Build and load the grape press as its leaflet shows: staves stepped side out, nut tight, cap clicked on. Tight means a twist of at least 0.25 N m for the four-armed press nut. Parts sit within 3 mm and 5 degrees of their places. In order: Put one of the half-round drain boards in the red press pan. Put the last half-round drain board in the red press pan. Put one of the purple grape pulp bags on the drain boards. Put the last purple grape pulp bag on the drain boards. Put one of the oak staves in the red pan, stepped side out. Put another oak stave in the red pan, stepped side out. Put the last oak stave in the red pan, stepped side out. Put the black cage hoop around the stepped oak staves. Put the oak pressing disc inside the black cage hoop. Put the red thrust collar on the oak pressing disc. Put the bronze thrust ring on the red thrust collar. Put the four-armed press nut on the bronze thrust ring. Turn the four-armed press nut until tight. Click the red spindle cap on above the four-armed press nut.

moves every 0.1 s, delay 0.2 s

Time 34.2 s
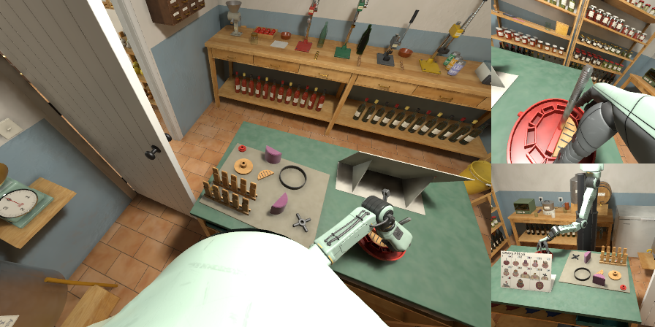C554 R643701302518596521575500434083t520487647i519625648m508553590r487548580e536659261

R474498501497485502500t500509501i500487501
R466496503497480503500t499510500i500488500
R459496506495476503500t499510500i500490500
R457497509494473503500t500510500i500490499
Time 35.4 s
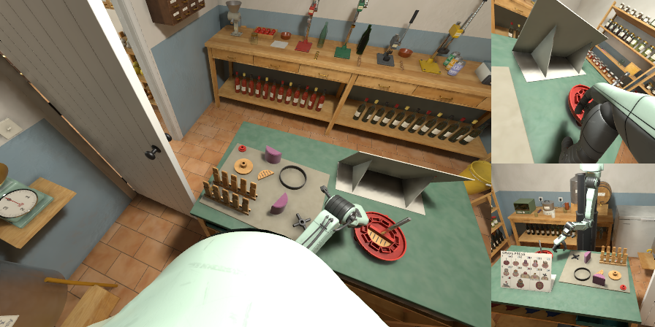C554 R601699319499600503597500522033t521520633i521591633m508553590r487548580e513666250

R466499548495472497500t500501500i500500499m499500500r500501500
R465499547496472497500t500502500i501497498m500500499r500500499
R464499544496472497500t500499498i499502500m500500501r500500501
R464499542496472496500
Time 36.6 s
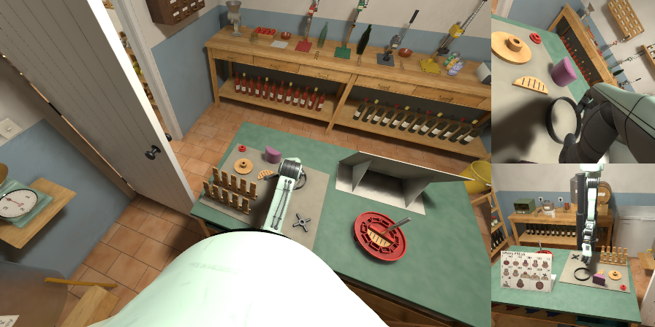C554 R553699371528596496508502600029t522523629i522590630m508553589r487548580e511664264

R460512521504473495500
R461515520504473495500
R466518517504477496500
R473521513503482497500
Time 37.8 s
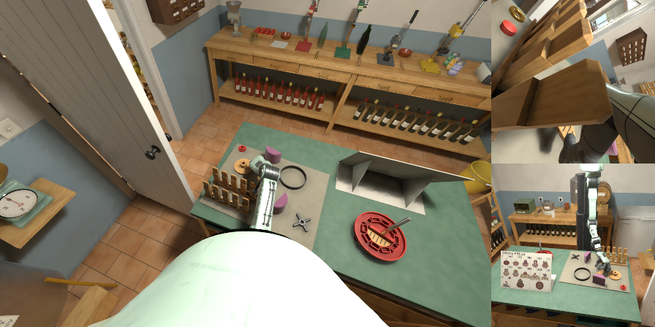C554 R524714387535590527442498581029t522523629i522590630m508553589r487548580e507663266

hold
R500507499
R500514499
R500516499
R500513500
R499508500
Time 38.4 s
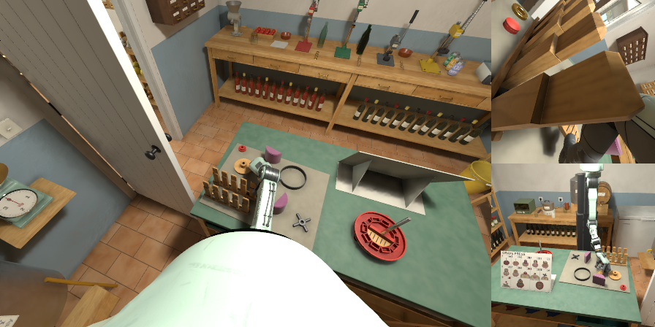C554 R524717387535590527442498581029t522523629i522590630m508553589r487548580e507663266

hold
hold
hold
Rt500503500i500497500
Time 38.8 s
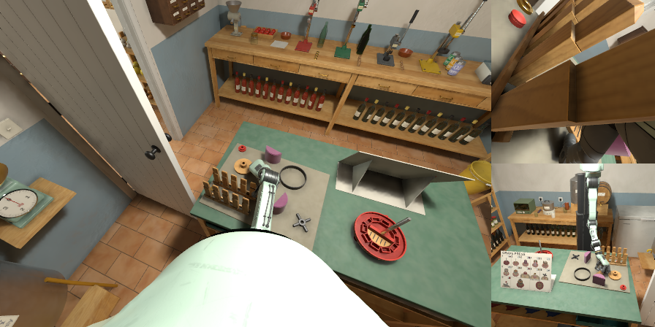C554 R523721387535590527442498581029t522523629i522590630m508553589r487548580e507663266

Rt501504500i501495500
hold
Rt500504500i500496500
Ri500496500
Rt500503500i500496501
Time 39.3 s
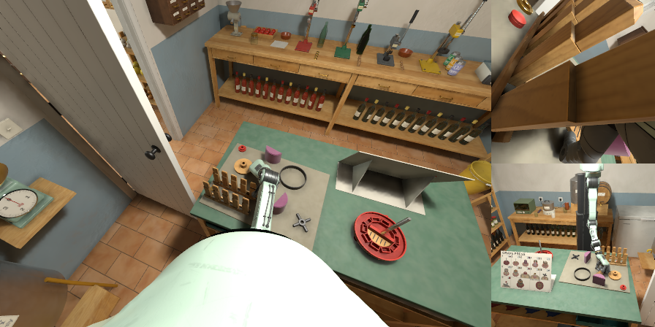C554 R523721387535590527442498581023t522527629i523585630m508553589r487548580e507663266

Rt500503500i500496501
Rt500503500i500501500
Rt500501499i500498498
Rt501503498i501495497m500500496r500500497
Rt501505498i502491497r500500496
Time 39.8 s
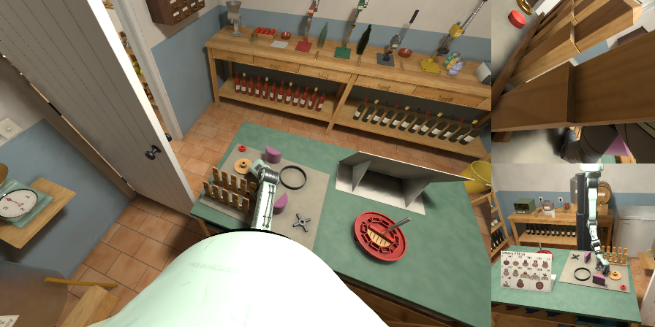C554 R523721387535590527442498581019t522530629i523582631m508553589r487548580e507663266

Ri501492498m500500496
Rt500507498i501491498m500500496r500500497
R500496500m500500496r500500497
R501489500m500500496r500500497
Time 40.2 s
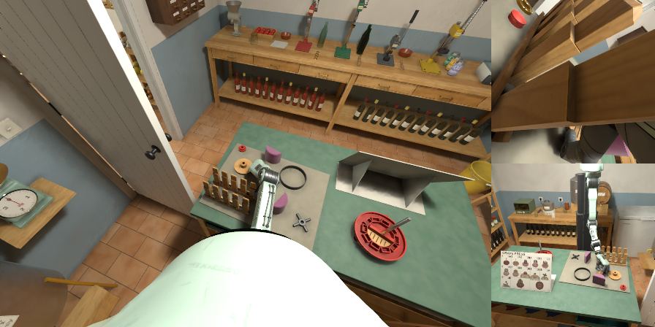C554 R523721387535590527442498581019t522530629i523582630m508553585r487549576e507663266

R501485500m500500496r500501497
R500485500m500500496r500501497
R500489500
R500494500m500501497r500501497
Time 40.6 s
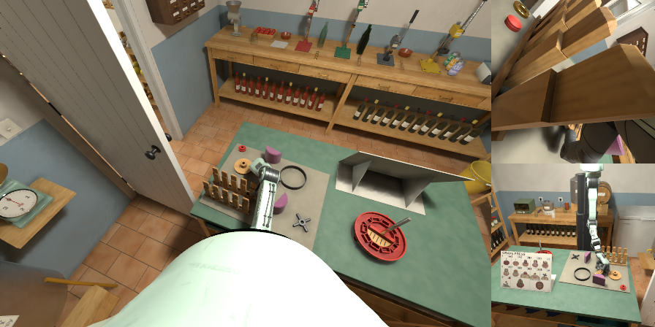C554 R524717387535590527442498581018t522530629i523581631m508553580r487549572e507663265

R500499500
hold
Rr500502499
R503497498500501500500
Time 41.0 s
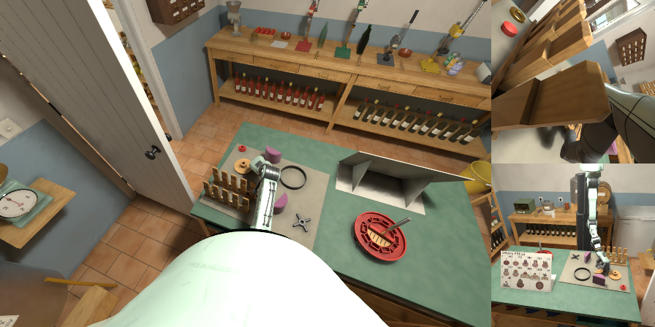C554 R524714387535590527442498581019t522530629i523581631m508554576r487550569e507663265

R510493494500503499500
R520487489500506499500
R530481483500509499500
R539479478500511498500
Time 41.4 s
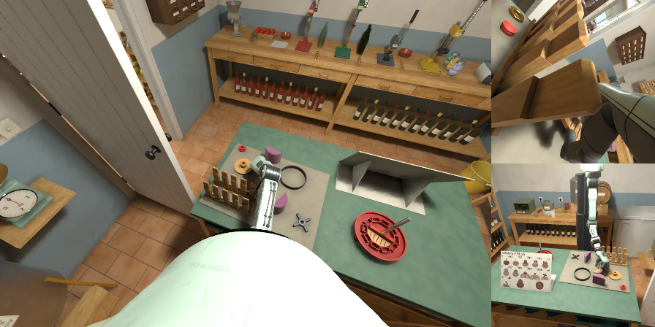C554 R526713386536590526443499582019t522530629i523581631m508554576r487552568e507664264

R546480475500513498500
R552484473500514499500
R554490472500514499500
R556495473499515499500
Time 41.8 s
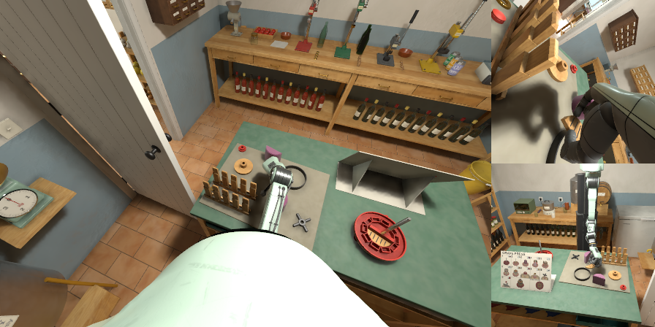C554 R542704377541589521457499590019t522530629i523581631m508554576r487552568e508665259

R556499473499514500500
R556502473499514500500
R557504473499514500500
R557504474500513500500
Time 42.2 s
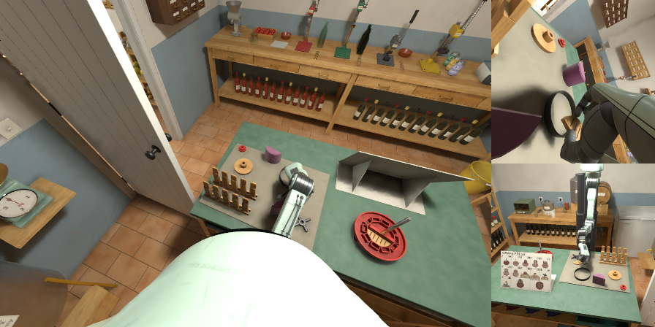C554 R567701364544589512477499597019t522530629i523581631m508554576r487552568e511665256

R557503475500512499500
R558502475499512499500
R558501475499513500500
R558499474500513500500
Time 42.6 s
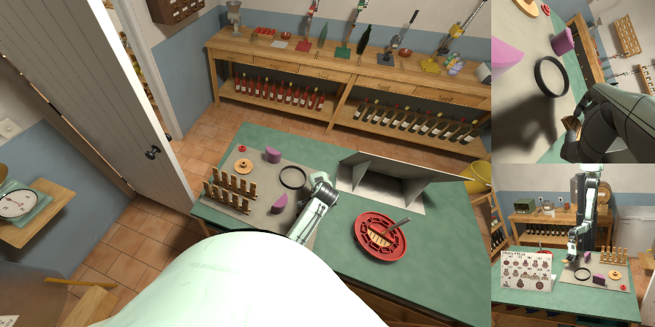C554 R592703352544590503497498600019t522530629i523581631m508554576r487552568e516665256

R557498473500513499500
R556498471499514499500
R554498469500515499500
R553498468500516499500
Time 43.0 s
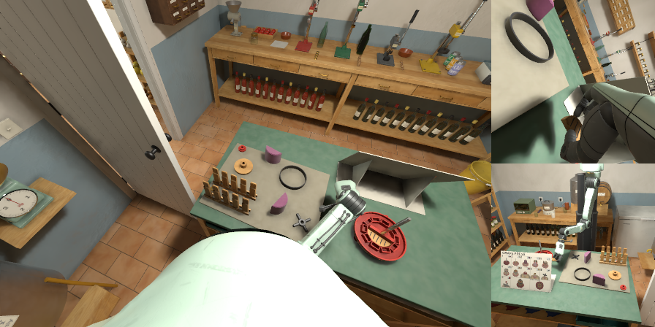C554 R617703340543590494516499599019t522530629i523581631m508554576r487552568e526662259

R551500467500517500500
R545501468500516500500
R535503473500513499500
R521506480500509499500
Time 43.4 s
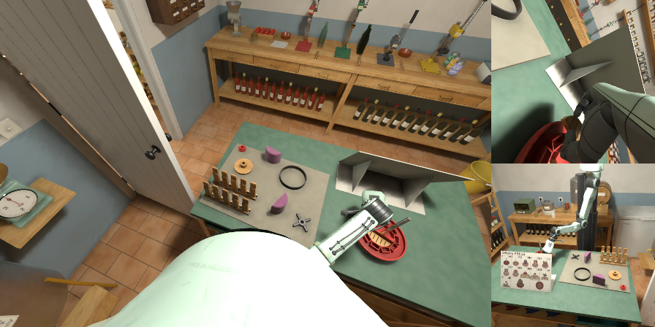C554 R640702326540590484539499592019t522530629i523581631m508554576r487552568e537658260

R507510487
R499509494500501499500
R498504497
hold
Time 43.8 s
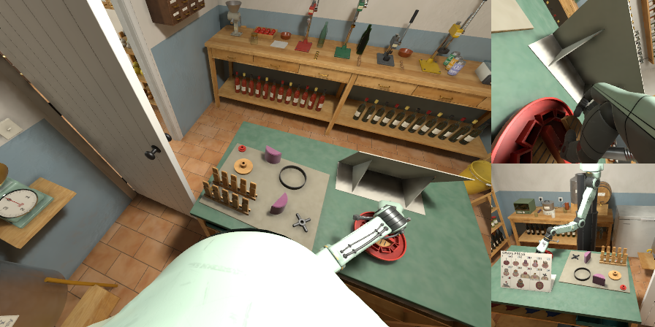C554 R650705316538590479551499586019t522530629i523581631m508554576r487552568e541657260

hold
hold
hold
hold
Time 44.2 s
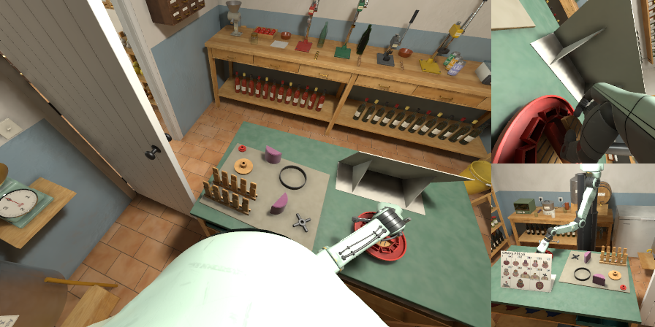C554 R650706315538590479551498586019t522530629i523581631m508554576r487552568e540657259

hold
R498502499
R496505498499500499500
R496507499
R498506500
R500503500
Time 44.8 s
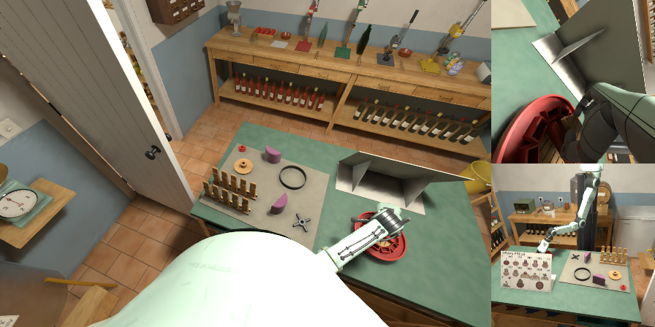C554 R649708315539590478551499586019t522530629i523581631m508554576r487552568e539658259

hold
hold
Rt500503499i501496498
Rt500499500i500499500
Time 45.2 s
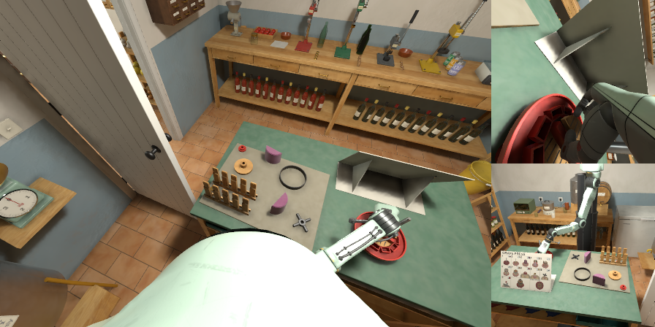C554 R649709315539589478551499586019t522530629i523581631m508554576r487552568e539658259

Ri500501500
Rt500499500
Rt500498500i500502500
Ri500502500
Rt500494501i499505500m500500501r500500501
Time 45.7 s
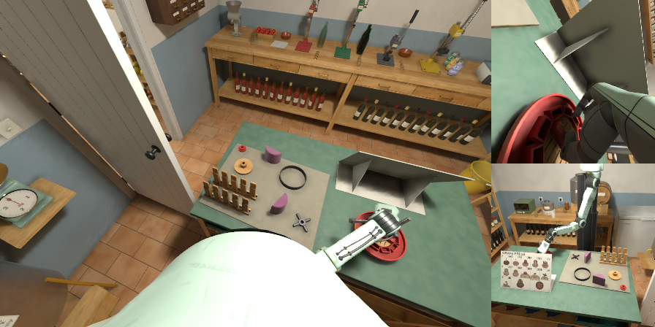C554 R649709315539589478551499586020t522529629i523582631m508554576r487552568e539658259

Rt500494500i499505499m500499506r500498505
Rt500495500m500500507r500499506
Rm500500507r500499506
R500495500m500500507r500499506
